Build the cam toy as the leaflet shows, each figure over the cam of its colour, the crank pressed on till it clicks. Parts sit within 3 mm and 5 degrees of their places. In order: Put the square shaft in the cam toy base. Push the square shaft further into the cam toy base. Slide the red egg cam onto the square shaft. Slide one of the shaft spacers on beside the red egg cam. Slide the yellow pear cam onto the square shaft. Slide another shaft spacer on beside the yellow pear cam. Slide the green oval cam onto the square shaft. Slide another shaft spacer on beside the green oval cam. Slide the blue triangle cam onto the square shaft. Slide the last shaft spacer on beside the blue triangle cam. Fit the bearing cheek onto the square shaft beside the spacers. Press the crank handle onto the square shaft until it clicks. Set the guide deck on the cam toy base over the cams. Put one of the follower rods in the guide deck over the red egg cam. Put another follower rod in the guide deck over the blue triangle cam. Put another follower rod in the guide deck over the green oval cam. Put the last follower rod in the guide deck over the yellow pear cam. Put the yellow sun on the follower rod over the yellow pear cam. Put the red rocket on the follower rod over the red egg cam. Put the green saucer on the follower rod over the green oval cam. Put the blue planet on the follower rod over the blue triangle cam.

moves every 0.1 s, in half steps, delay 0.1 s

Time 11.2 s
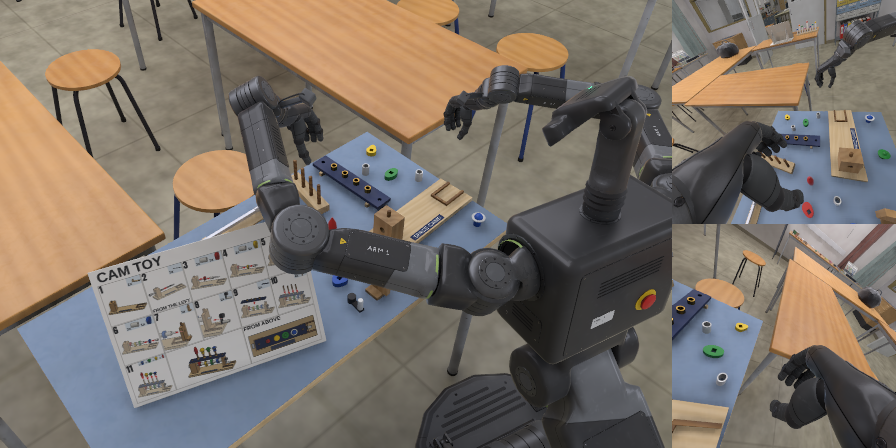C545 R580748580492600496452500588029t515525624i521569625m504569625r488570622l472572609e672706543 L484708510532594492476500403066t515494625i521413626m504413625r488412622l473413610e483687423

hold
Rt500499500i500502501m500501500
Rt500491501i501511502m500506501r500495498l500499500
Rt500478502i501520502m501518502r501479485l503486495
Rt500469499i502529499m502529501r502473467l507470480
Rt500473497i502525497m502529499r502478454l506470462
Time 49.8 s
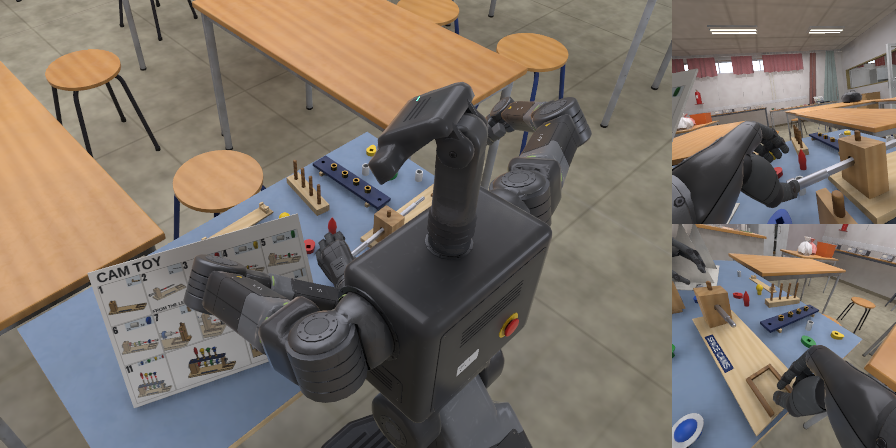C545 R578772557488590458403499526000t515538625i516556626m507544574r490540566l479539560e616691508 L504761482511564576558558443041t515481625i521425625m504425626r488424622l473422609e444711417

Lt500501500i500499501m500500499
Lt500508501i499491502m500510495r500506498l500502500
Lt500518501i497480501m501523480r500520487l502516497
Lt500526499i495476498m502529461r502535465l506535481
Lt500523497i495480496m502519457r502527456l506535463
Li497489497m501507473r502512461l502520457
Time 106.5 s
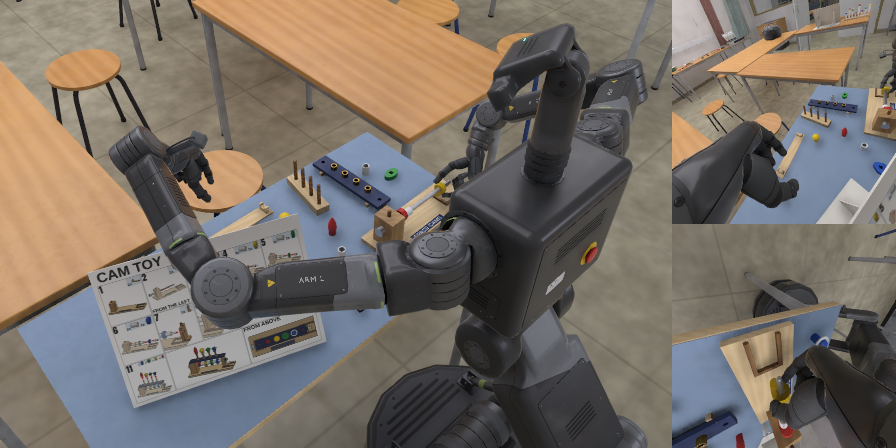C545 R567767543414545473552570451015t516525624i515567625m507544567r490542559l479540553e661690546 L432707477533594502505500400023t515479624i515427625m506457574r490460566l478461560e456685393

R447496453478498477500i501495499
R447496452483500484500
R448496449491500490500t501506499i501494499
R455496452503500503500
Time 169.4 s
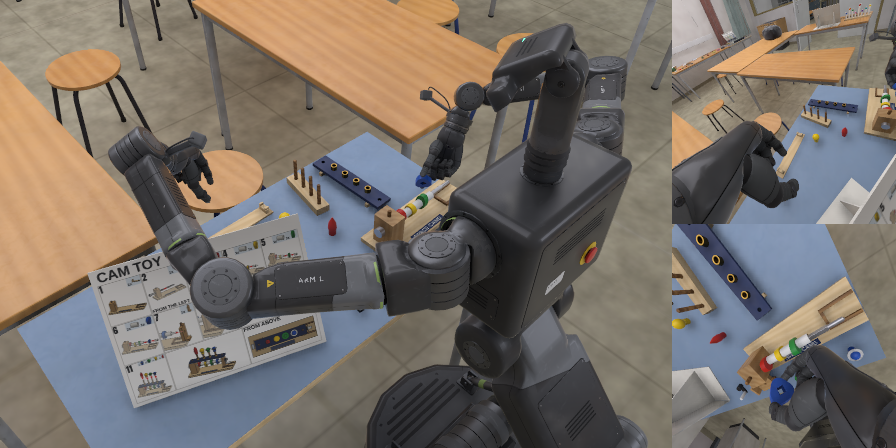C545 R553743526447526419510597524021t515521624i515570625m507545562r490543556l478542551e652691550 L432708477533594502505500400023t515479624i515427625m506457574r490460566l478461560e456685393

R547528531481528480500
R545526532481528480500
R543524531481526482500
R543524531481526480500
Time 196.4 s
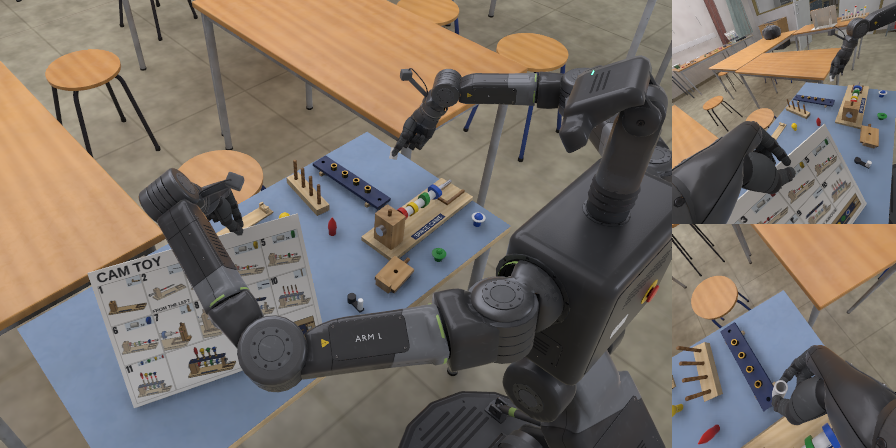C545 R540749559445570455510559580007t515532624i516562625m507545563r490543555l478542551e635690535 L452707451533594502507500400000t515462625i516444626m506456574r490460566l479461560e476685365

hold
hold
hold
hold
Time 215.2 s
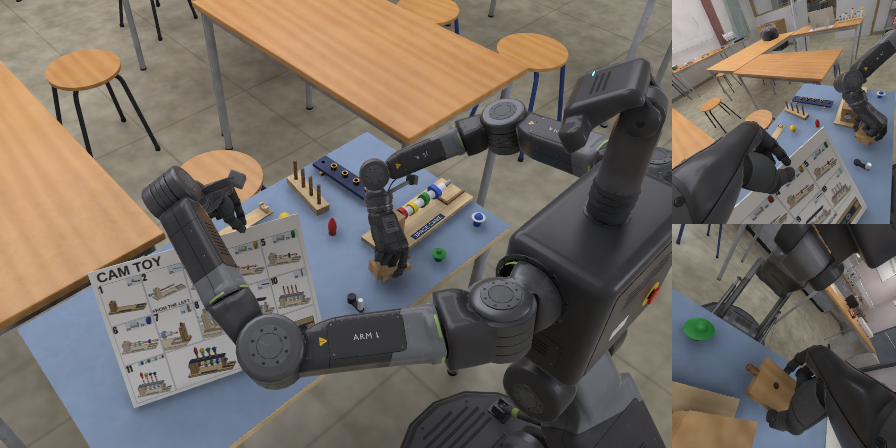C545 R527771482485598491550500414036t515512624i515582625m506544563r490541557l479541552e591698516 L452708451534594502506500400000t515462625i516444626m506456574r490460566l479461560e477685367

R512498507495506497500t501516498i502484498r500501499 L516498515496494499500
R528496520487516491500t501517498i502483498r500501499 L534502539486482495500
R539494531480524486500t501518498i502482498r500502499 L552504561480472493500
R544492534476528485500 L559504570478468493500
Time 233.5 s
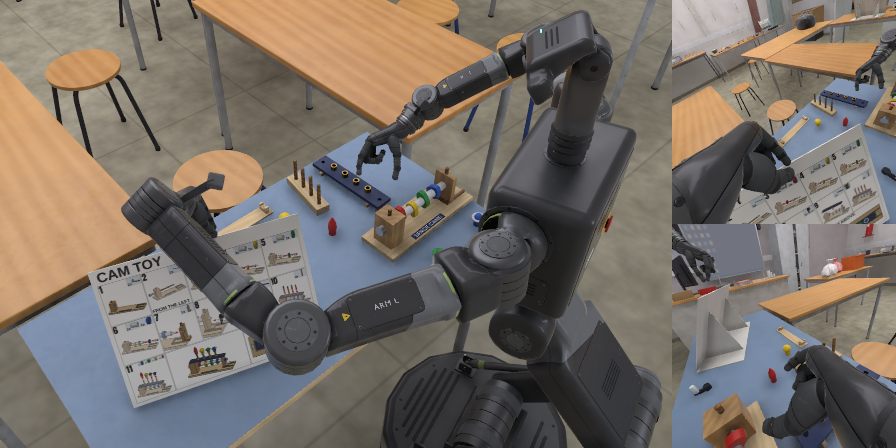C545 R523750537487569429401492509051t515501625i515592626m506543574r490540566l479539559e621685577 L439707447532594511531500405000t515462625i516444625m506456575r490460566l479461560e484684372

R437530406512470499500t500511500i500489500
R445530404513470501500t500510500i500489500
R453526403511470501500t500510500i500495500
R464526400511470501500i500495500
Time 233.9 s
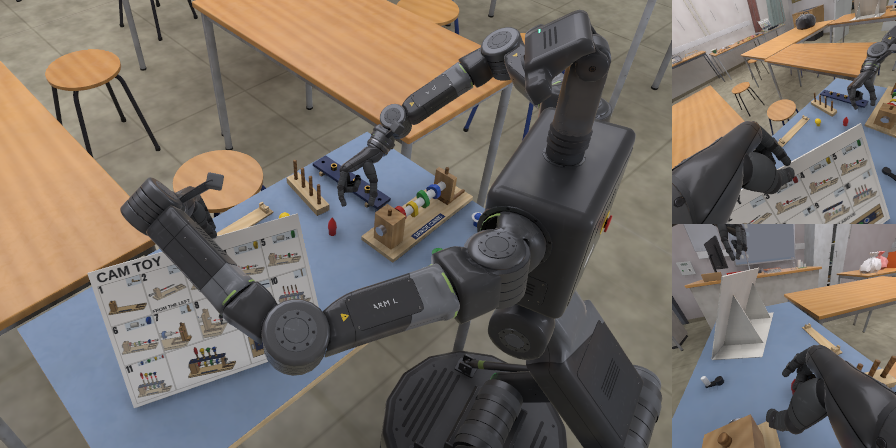C545 R510757518503575433401492486032t515514625i515579626m506543574r490540566l479539559e597687573 L438707447532594511531500405000t515462625i516444625m506456575r490460566l479461560e484684372

R476526397513470501500t500502500i500496500
R490526395513470501500t500501499i500495499
R500524393511470501500t501513497i502484497m500500498r500500498l500500498
R508524391511470501500t500501500i499500500m500500501r500500501l501500500
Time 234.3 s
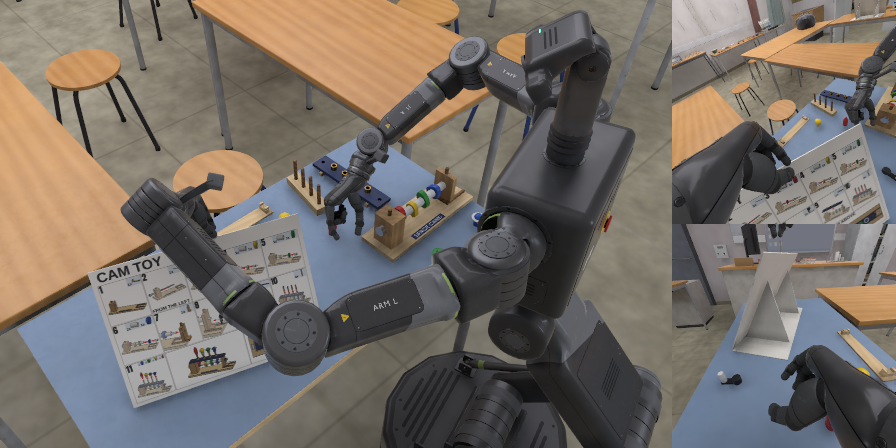C545 R504763497517580442407494464023t515520624i515573625m506543574r490540566l479539559e577688564 L438707447532594511531500405000t515462625i516444625m506456575r490460566l479461560e484684372

R510522390511470501500i499504501m500500501r500500501l500500501
R508522391511470501500i499508501r500500501
R505520398511472501500
R504512435506484500500e459504453
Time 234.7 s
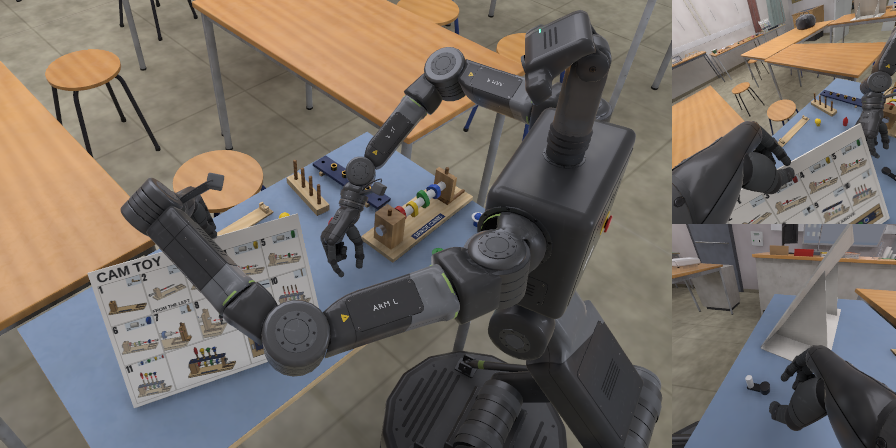C545 R506769474529584453417497444021t515522624i515572625m507543574r490540566l479539560e562688551 L439707447532594511531500405000t515462625i516444625m506456575r490460566l479461560e484684372

Re488504484
R502496501500500500500
hold
hold
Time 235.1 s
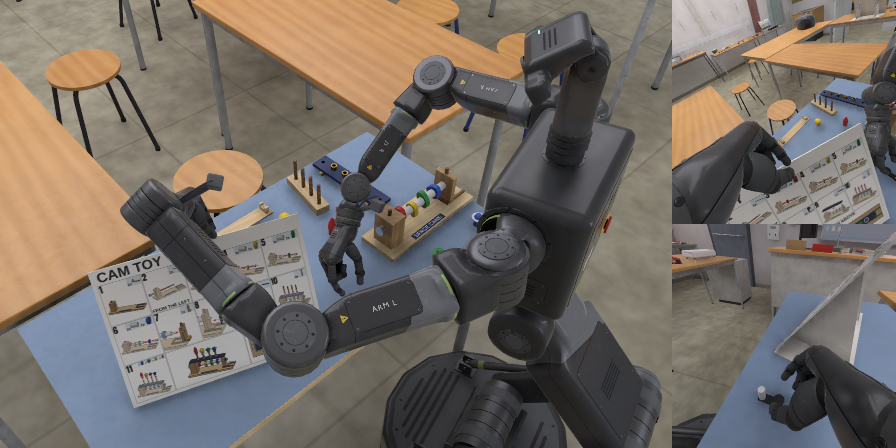C545 R506770466532585458422499438022t515521624i515573625m507543574r490540566l478539560e557688546 L439707447532594511531500405000t515462625i516444625m506456575r490460566l479461560e484684372

R504524499
R506548500500498502500
R507552502
R503536503
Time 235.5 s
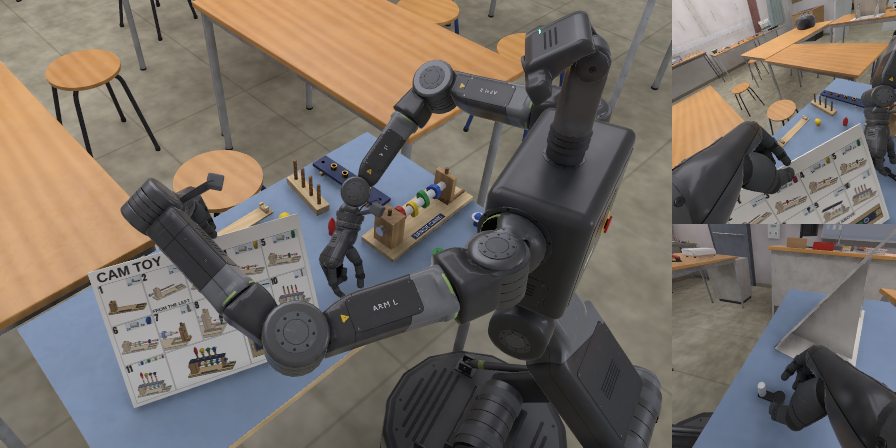C545 R506775466532585458422499438022t515521624i515573625m507543574r490540566l478539560e556692545 L439707447532594511531501405000t515462625i516444625m506456575r490460566l479461560e484684372

R502518501
hold
hold
hold
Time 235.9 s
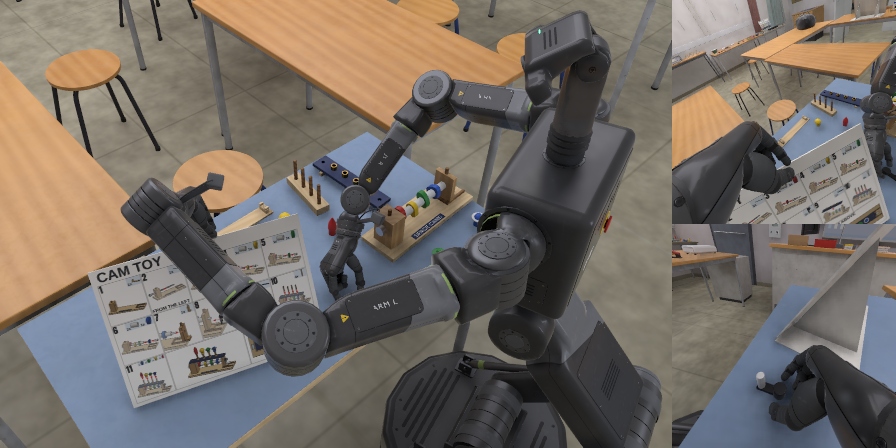C545 R506780466532585459422499437022t515521624i515573625m507543574r490540566l478539560e557697544 L439707447532594511531501405000t515462625i516444625m506456575r490460566l479461560e484684372

R502498500t500506500i500495500
R501498498t500512500i500489500
Ri500489500
Rt501510498i501490498m500500499r500500499l501500499
R502498500t502524491i504477491m500500497r500500497l501500497
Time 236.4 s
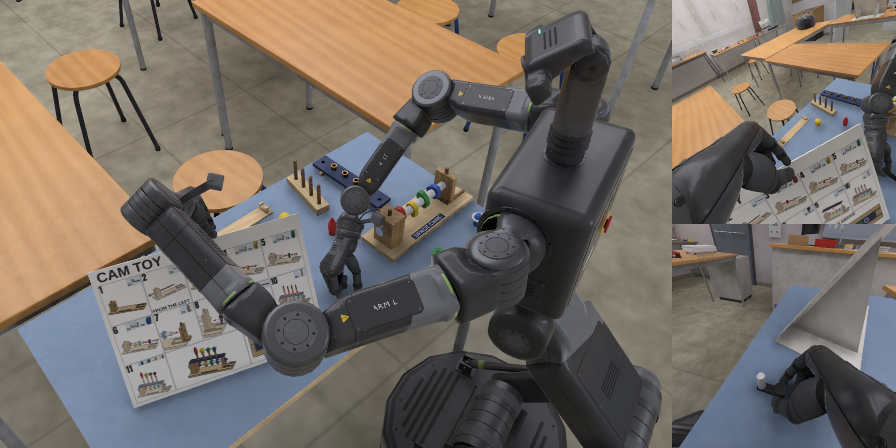C545 R506780466532585459422499437008t515531625i515564626m507543574r490540566l478539560e557697544 L439707447532594511531500405000t515462625i516444625m506456575r490460566l479461560e484684372

Rt504537482i507465482
R502496500t505538480i508464480m500500497r500500497l501500497
R504492499t505538480i508463479m500500497r500500497l501500497
R504482499t505536481i508464480m500500497r500500497
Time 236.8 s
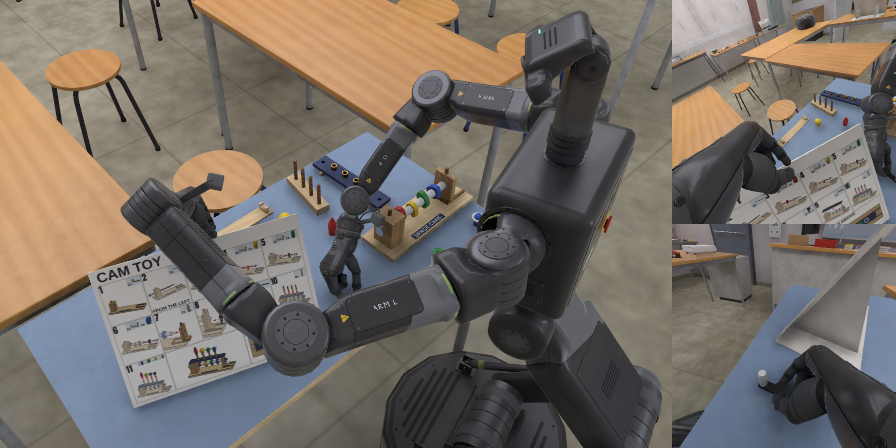C545 R506780466532585459422499437004t515534623i515562625m507544571r490540563l479539556e557697544 L439707447532594511531500405000t515462625i516444625m506456575r490460566l479461560e484684372

R502468501t504534483i507465482m500500497r500500497l500500498
R500454502t503531486i506469485m500500497r500500497l500500498
R500450500t503528488i506472487m500500497l500500498
R500466500t503525490i505474489m500500497r500501498l500501498
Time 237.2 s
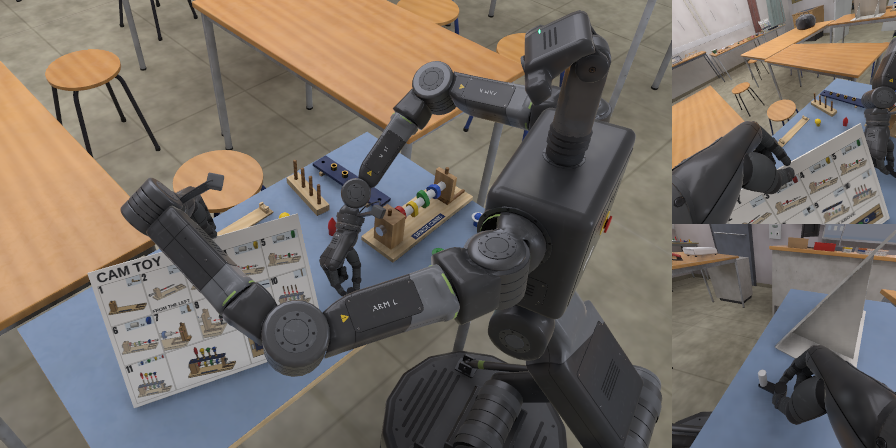C545 R506773466532585459422499437004t515534624i515562625m507544567r490540559l479539553e556691545 L439707447532594511531500405000t515462625i516444625m506456575r490460566l479461560e484684372

Rt502523491i504476490m500500497
Rt502522491i504478491r500501499
Rt501521492i504478492m500501498r499501499l500501499
hold
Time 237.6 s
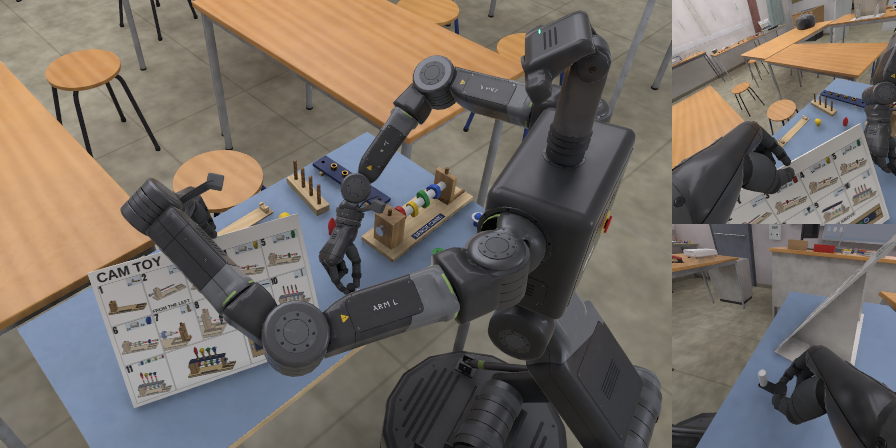C545 R506771466532585459422499437005t516533624i515562625m507544564r491541557l479540552e556688545 L439707447532594511531500405000t515462625i516444625m506456575r490460566l479461560e484684372

R513492519500494506500t502524491i505476490r500501499l500501499 L525506502499498496500
R532484554499486519500 L561524505500492490500
R545476581499480527500t502522491r500502499e575512578 L590536506499488486500
R551474588500476531500t510528486i491472484 L600540506499486482500
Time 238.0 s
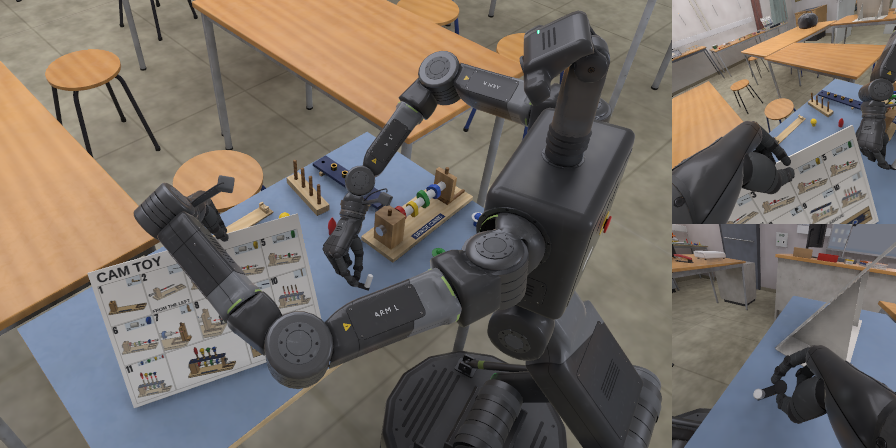C545 R509769473527588460427492433000t509540622i531556624m507545563r490542556l478541551e560688550 L446711447536593512534498406000t515462625i516444625m506456575r490460566l479461560e486686368

R551474586500476531500t512529484 L598538506499486482500
R552474584499476529500i493471483 L596540505499486482500
R550474584499476529500t517526487i501468482 L597540507499486482500
R548474585499476529500t518520492i501474486 L597540507499486482500
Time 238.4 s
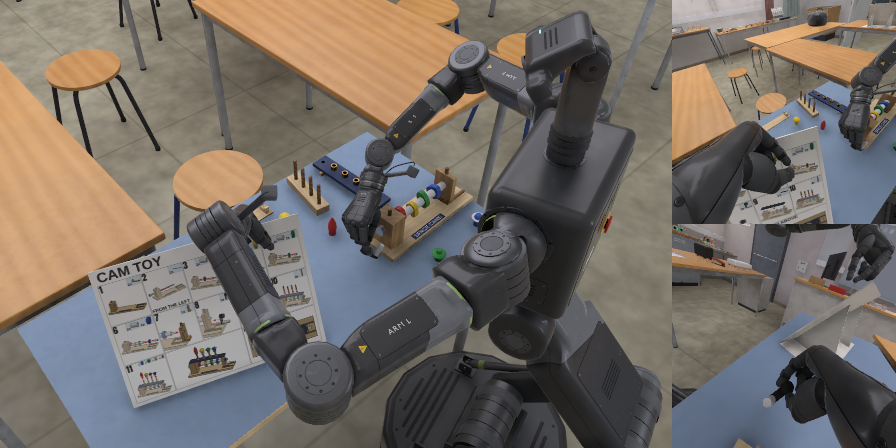C545 R519764491513592464443477421000t498544618i520557624m507545563r490543556l478542551e579691565 L467719449546588515543493410000t515462625i516444625m506456575r490460566l479461560e493688356

R548476585497474530500t519513497i500483492 L598540506499486482500
R550480582497476530500t520506501i499493497 L601538508499486482500
R549484587500476531500t509498503i499502503 L599540508499486482500
R551486588499476529500t508491505i499506503m500501499r500501499l500501499 L595540509498486482500e518494481
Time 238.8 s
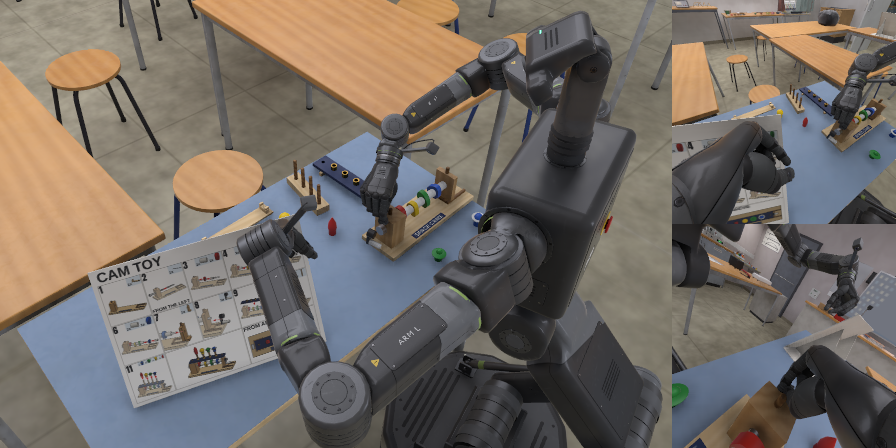C545 R528759508499593464463466413000t508551617i518548620m507545563r490543556l478542551e598693573 L488727450555581520551486415000t515462625i516444625m506456575r490460566l479461560e499689348

R552486592499476529500t507485506i498511504m500500501r499500500l500500501 L589542517498486482500
R552488592499476529500m499499504r500498504l501499503 L577544526500486484500
R552492590497476528500m499498507r500497506l501498505 L566548539499488482500
R550492591497476528500t503491504m500499507r500498506l501498505 L552550551499488482500
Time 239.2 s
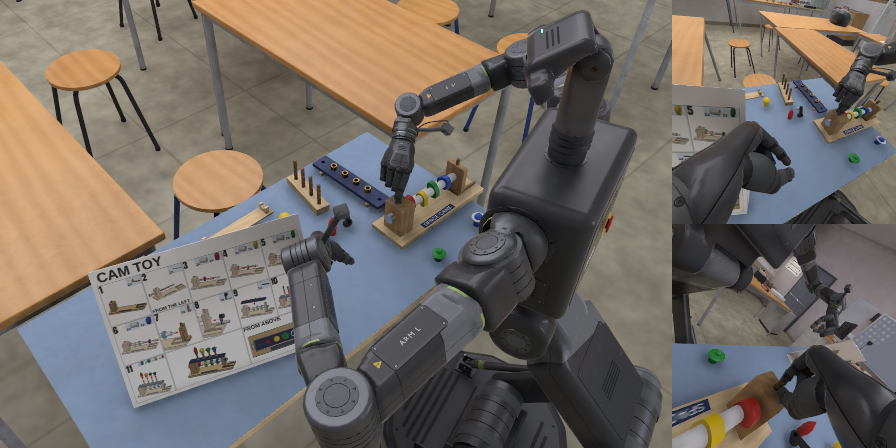C545 R537755526484591462487460409000t513544621i515563626m506544565r490542558l479541553e614694576 L506736454563574525557479421000t515462625i516444625m506456575r490460566l479461560e501689346

R548490593499476529500m500500505r500499504l500499504 L539554564498486482500
R547490587499476529500m500500503r500500503 L527556574498486484500
R546488583499476529500m500500502l500500502 L520558580498486484500
R544488578500476531500t500496500i500499500m500500502r500500502l500500502 L516558581500484484500e473554573
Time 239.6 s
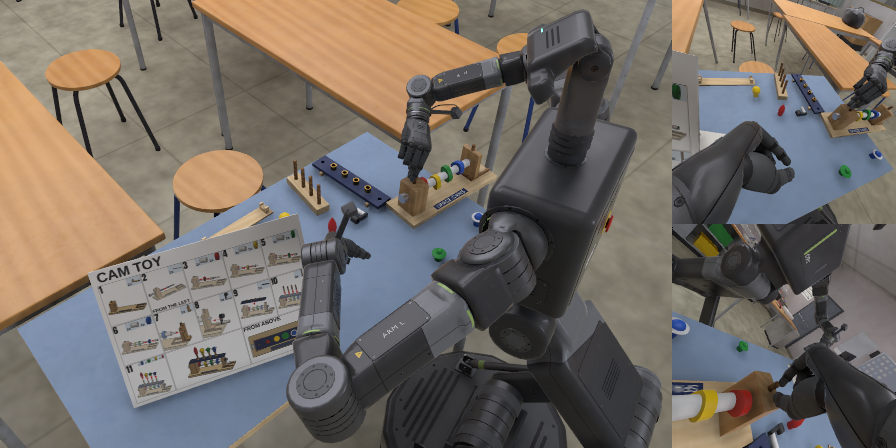C545 R547753544472586457512458410001t515536624i516560625m506543571r490541564l479540557e624694576 L513748469569565530561470426000t515462625i516444625m506456575r490460566l479461560e495699356

R544490569501476531500i500501500m500500502r500500502 L515556583500484484500
R545494563501478531500m500500502 L513556585500486484500
R543498555502480532500 L513558583498486484500
R544502543504480532500 L513558583498484484500
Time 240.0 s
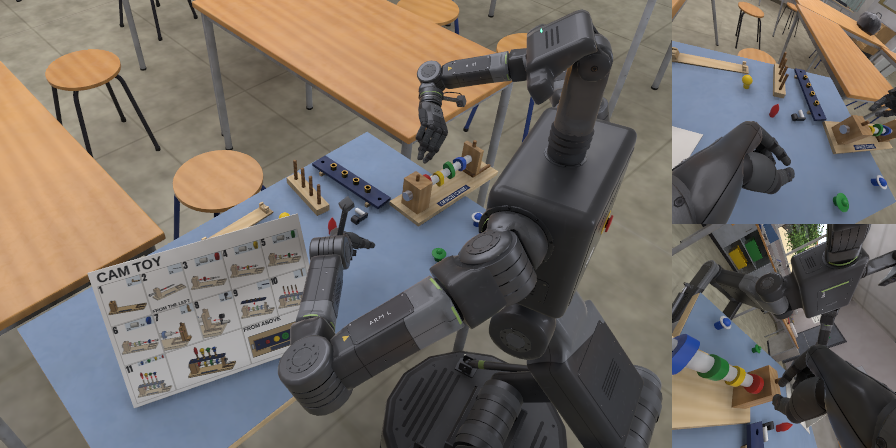C545 R556751558460578452535464413004t515533624i516561625m506543574r490541566l479539559e629694576 L517760487574556537563462433000t515462625i516444625m506456575r490460566l479461560e491711372

R546506528504480532500 L512544563499488486500
R549512515504478532500 L505522530500494494500
R554520501501478531500 L499504504
R555526490501478531500
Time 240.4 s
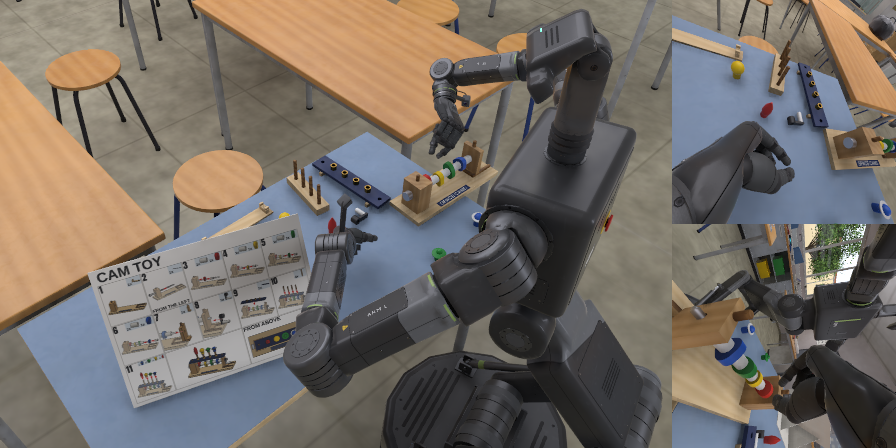C545 R565753564450568446555477420004t515533624i516561625m506543574r490541566l479540559e634694575 L519767498576551542564456437000t515462625i516444625m506456575r490460566l479461560e491720385

R557532482501478531500
R558536475500476531500
R546530478500480523500
R521514486501490512500
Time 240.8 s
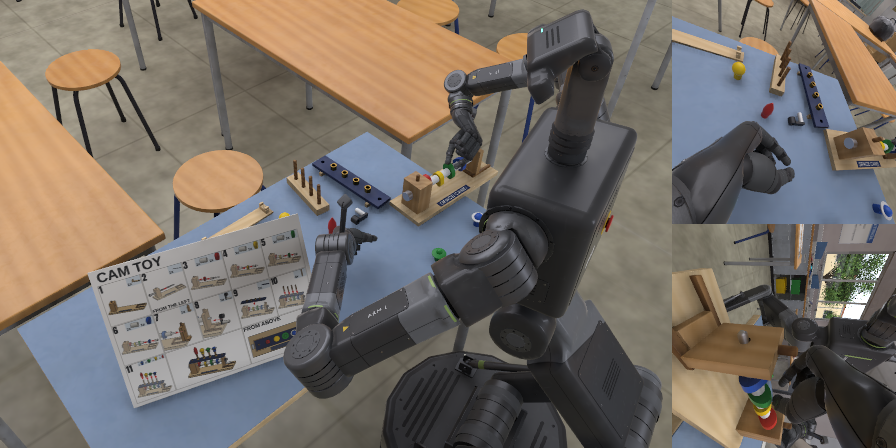C545 R577759560446557438570490430004t514533624i516561625m506543574r490541566l479540559e641695573 L519767498575551542565456437000t515462625i516444625m506456575r490460566l479461560e491720385

R505502495
hold
Rt502500500
hold
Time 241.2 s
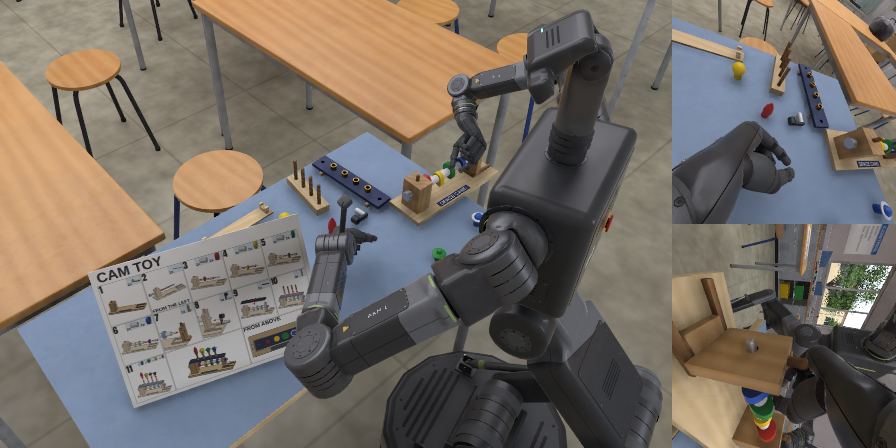C545 R578760559445555437572493431004t514533624i516561625m506543574r490541566l479540559e642695573 L519767498575551542565456437000t515462625i516444625m506456575r490460566l479461560e491720384

Rt502500501
R498500499
R497500497 L498498499
R497500497
Rt502498500
Rt502497500
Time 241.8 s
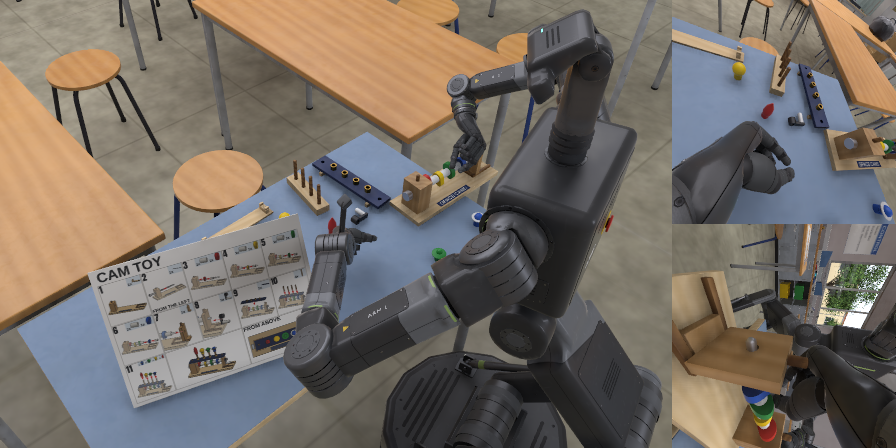C545 R578760559445555437572493431002t515535624i516561625m506543574r490541566l479540559e642695573 L519767498575551542565456437000t515462625i516444625m506456575r490460566l479461560e491720385

hold
hold
Rt502496501
R498492499 L512488514501502506500t500505500i499494500
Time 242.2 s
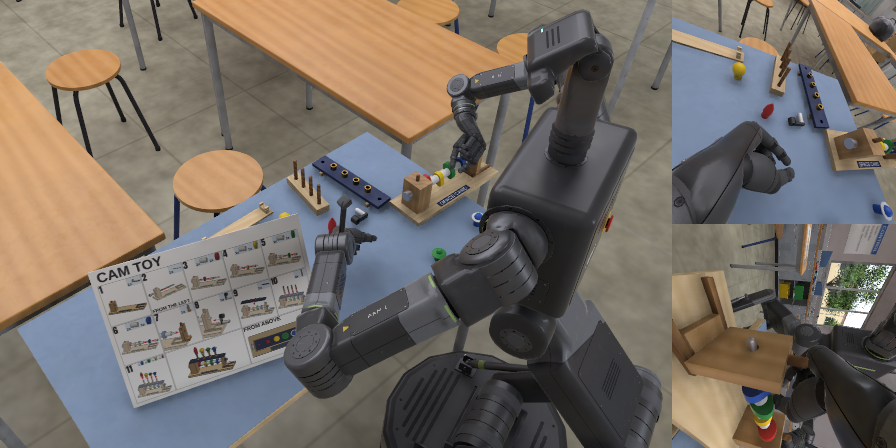C545 R578761559445555437572493431003t515534624i516561625m506543574r490541566l479540559e642695573 L519767498575551542565456437000t515462625i516444625m506456575r490460566l479461560e491720385

R500484498 L534470543502506518500t501511500i499489500
R500472498 L550454568503508528500t501516500i499484500
R501462498t499500500 L557450579504508532500t500518500i499483500e496510592
R501452498t499502500 L556452577504508532500t500518500i500482500
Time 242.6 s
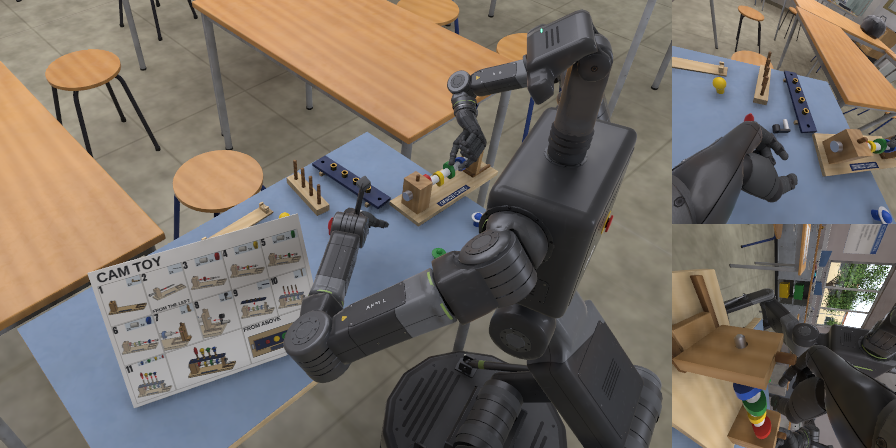C545 R578757559445556437572493431006t517531625i516561625m506543574r490541566l479540559e643694573 L525761508569561540567467434016t515475625i515431625m507456575r490460566l479461560e491722393

R501444498 L556456575504508532500t500518500i500482500
R499442496 L560464574504508532500t500518500i500483500
R500442498 L564476575504510532500t500514500i500487500e523502610
R500454498 L568486576504510532500e532498610
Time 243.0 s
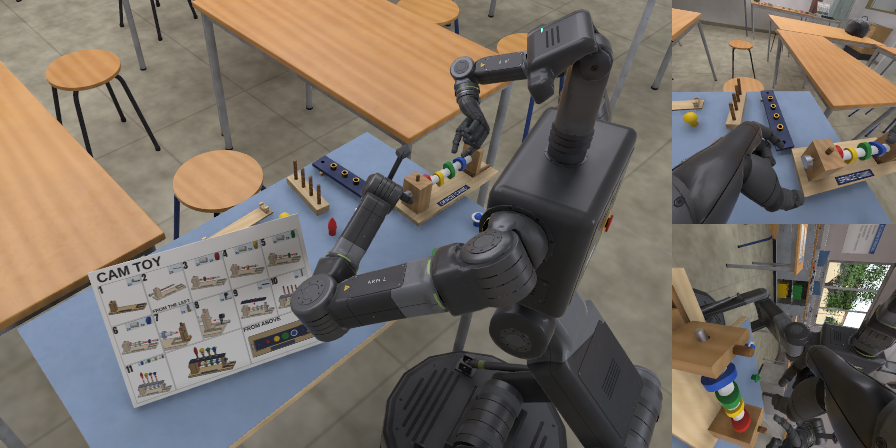C545 R578746559445556437572493431004t516533625i516561625m506543574r490541566l479540559e647690572 L537754524556574537569484429050t515498625i515408626m506456575r490460566l479461560e492724414

R500476498 L569492578506508532500e540496610
L557496562504506524500
R500498498 L528496530
L505496505501500504500
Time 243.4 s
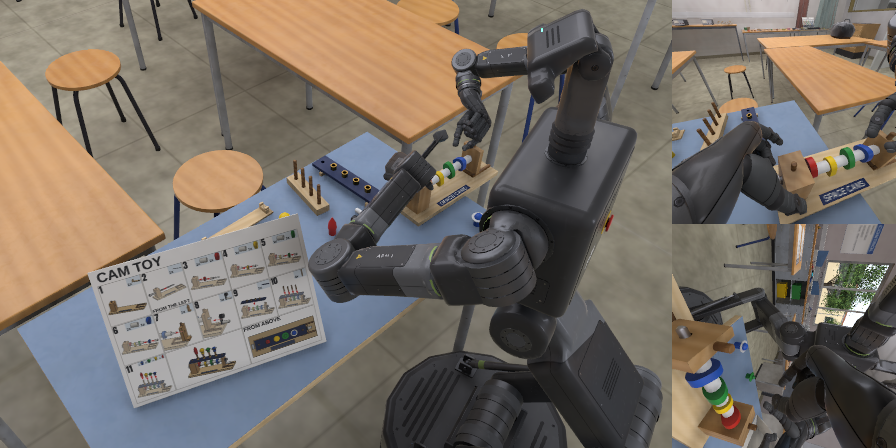C545 R578742559445556437572493431004t516533625i516561625m506543574r490541566l479540559e648689572 L549753539543583536566499425058t515503625i515404625m506456575r490460566l479461560e499723435

hold
hold
L501500498
hold
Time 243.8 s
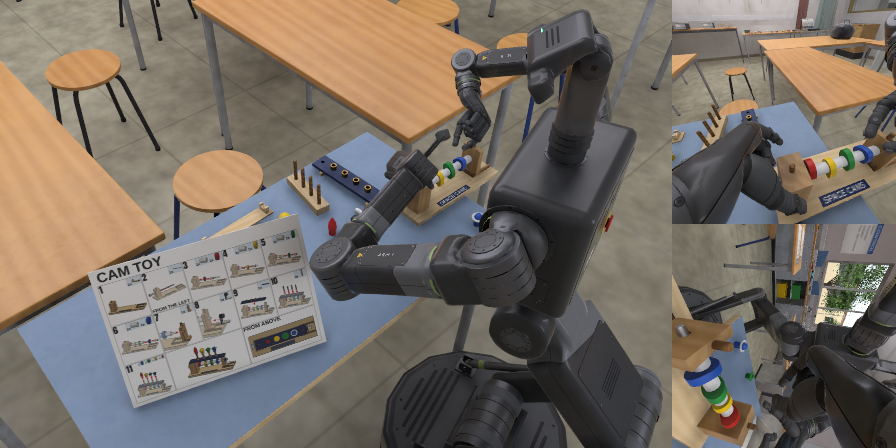C545 R578741559445555437572493431004t516533625i516561625m506543574r490541566l479540559e648689572 L549753538542583537566500425058t515503625i515404625m506456575r490460566l479461560e500723436

hold
R501498498 L501500498
R501498498
hold
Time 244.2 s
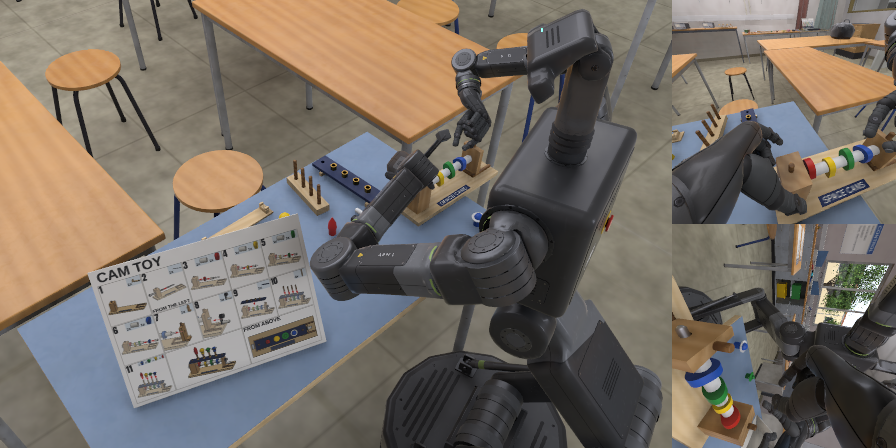C545 R578742559445555437572493431004t516533625i516561625m506543574r490541566l479540559e648689572 L549753538542583537566500425058t515503625i515404625m506456575r490460566l479461560e500723436

hold
L500512498
L498528499500502500500
L498538499
L498532499
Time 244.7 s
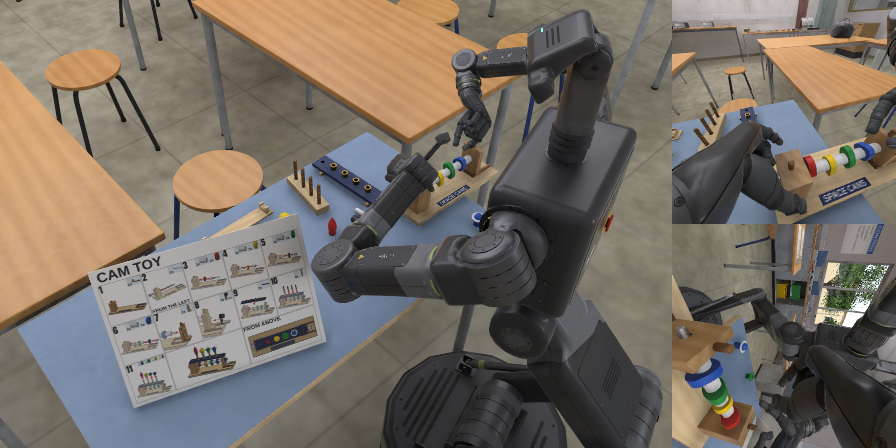C545 R578742559446555437572493431004t516533625i516561625m506543574r490541566l479540559e648689572 L549756539542583536566499425058t515503625i515404625m506456575r490460566l479461560e501724436

L500520498
hold
hold
hold
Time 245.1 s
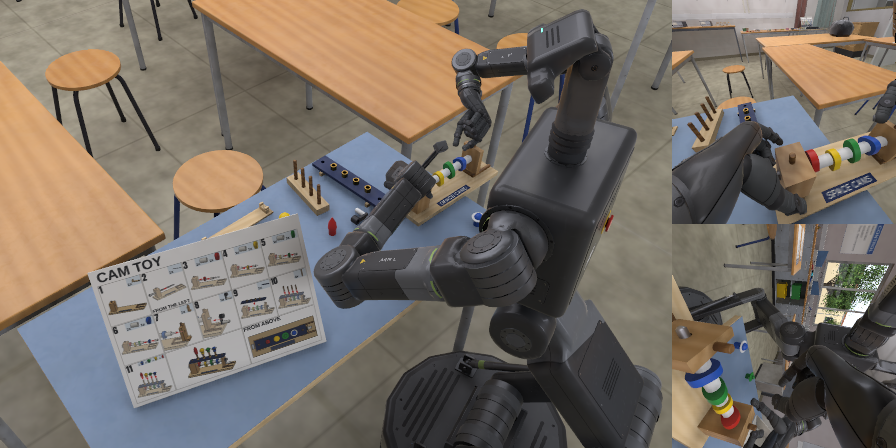C545 R578742559445555437572493431004t516533625i516561625m506543574r490541566l479540559e648689572 L549761539542583536566500424058t515503625i515404625m506456575r490460566l479461560e502727435

hold
L500498498
L498496499
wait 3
Lt500496500i500505500
L501500496t500491500i500511500
Lt500490500i500511500
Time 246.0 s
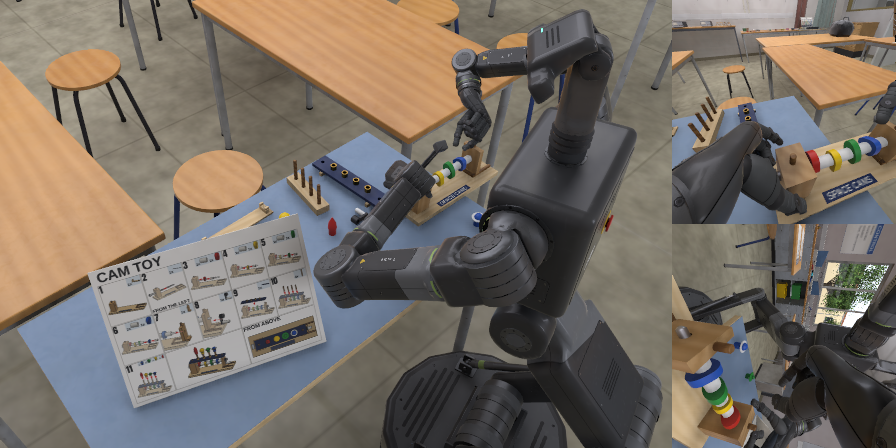C545 R578742559445555437572493431004t516533625i516561625m506543574r490541566l479540559e648689572 L549761539542583536566500424056t515502625i515405626m506456575r490460566l479461560e502727435

Lt500491500i500511500
Lt500491500i500504500
Li500499500
L496498491t500497500i500507500m500500499r500500499l500500499
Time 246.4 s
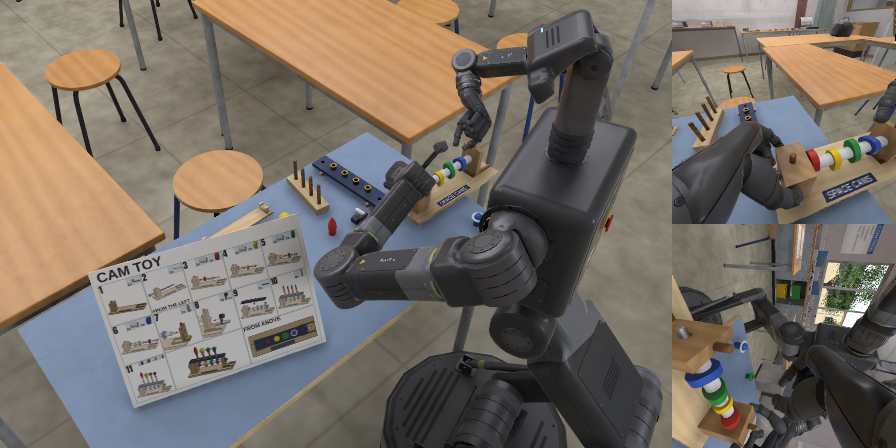C545 R578742559446555437572493431004t516533625i516561625m506543574r490541566l479540559e648689572 L549761538542583536566500425038t515490625i515417626m506456575r490460566l479461560e502727435

L489498482t501485498i502521497m500500497r500500497l500500497
L483498475t502473495i503534493l501500497e486496479
L480498470500498500500t501470494i503534492m500500497r500500497e485494475
L474498463t501465491i504536490m500500497r500500497l501499497e482496468
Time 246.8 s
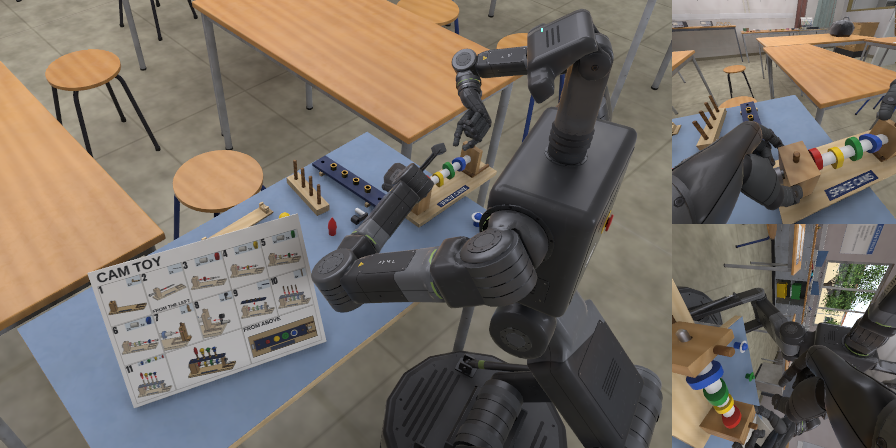C545 R578742559445555437572493431004t516533625i516561625m506543574r490541566l479540559e648689572 L547761536543583536566500424035t517488625i515419625m506456572r490460563l479461557e500727432

L471498458500498500500t501465492i504534491m500500497e480498460
L470498454500498500500t500469493i503532492m500500497r500500497l500500498e481496455
L467498452500498500500t499473494i502529493m500500497r500500497l500500498e482494451
L467498452500498500500t499479497i502524496m500500497l500500498e482494451
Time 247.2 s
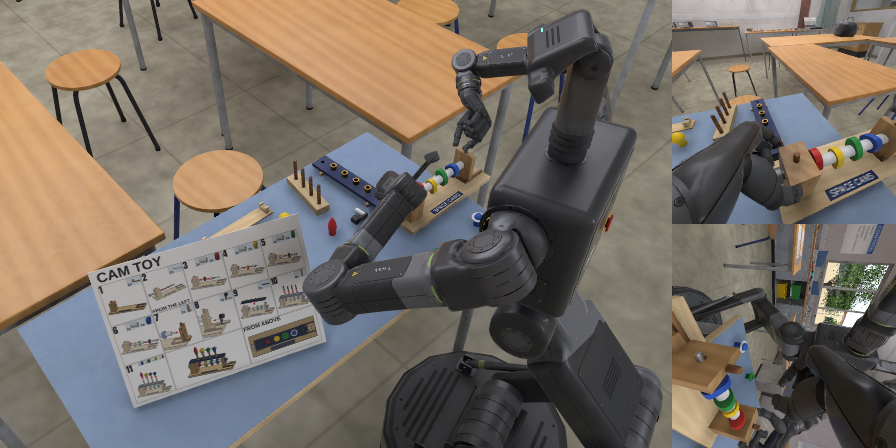C545 R578742559445555437572493431004t516533625i516561625m506543574r490541566l479540559e648689572 L542761528542583537567500426035t517488625i515420625m507456568r491460560l479460555e497726424

L468498454500498500500t498484498i502518498m500500497r500499498l500499498e482494451
L468498454500498500500t498489499i502513499m500500497e484490452
L468498456500498500500t498492499i501510499r499499499l500499499e484488452
L468498456t498491499i501511499m500499498r499499499l500499499
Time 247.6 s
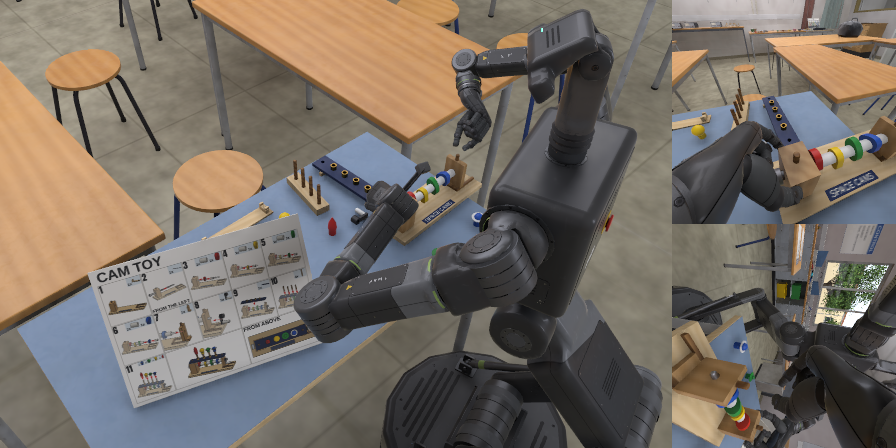C545 R578742559445555437572493431004t516533625i516561625m506543574r490541566l479540559e648688572 L535761519541583538568500427036t516489625i515420626m507456565r491459558l479460552e493725413

L470498454500498498500t499486498i501518497m500499500r499498499
L470496454t500503501i499493501m500503508r500502506l501503505
L471498458500498500500i499489501m500503509l501502508
L472498464500498500500m500501508r500501508
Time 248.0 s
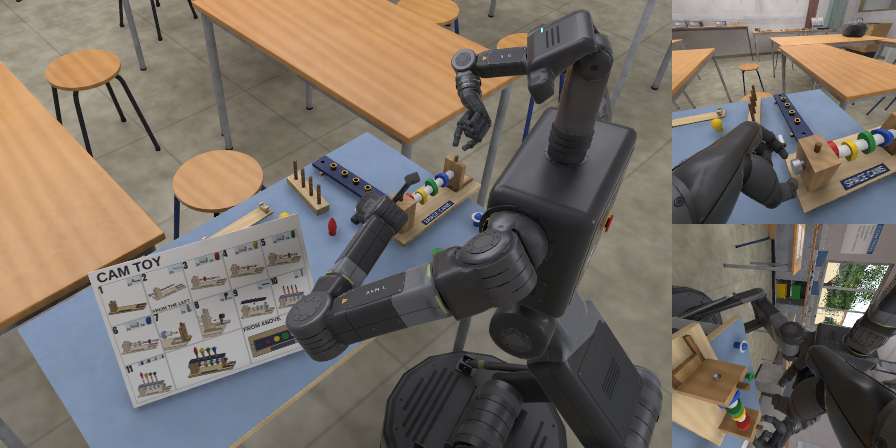C545 R578742559446555437572493431004t516533625i516561625m506543574r490541566l479540559e648689572 L529761510541583539569500428019t515479623i516432624m507457565r490459558l479460552e491723402

L478498468m500498504r500499504
L483500473r500500502l500500501e495486470
L486500479500498500500r500500501e495488479
L492498485
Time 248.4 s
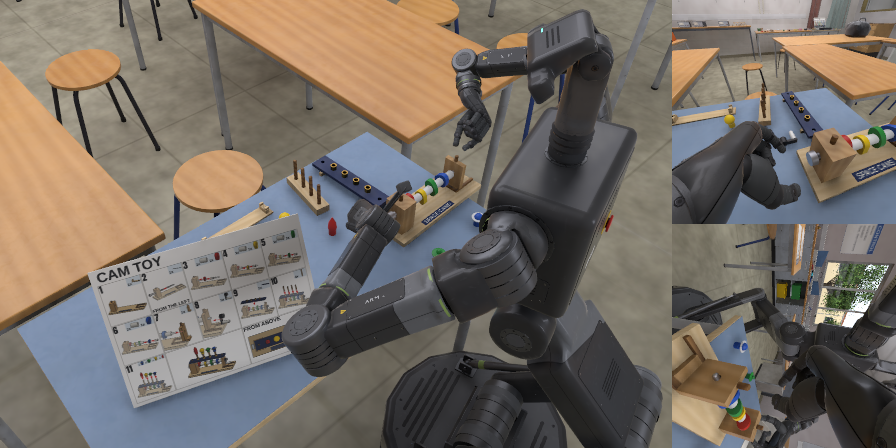C545 R578742559445555437572493431004t516533625i516561625m506543574r490541566l479540559e648689572 L524761504540583539570500429032t514486625i515421625m507457574r490460565l479461559e490720394

hold
hold
hold
R519518526504500499500t499494500i499506500 L480468478487500507500
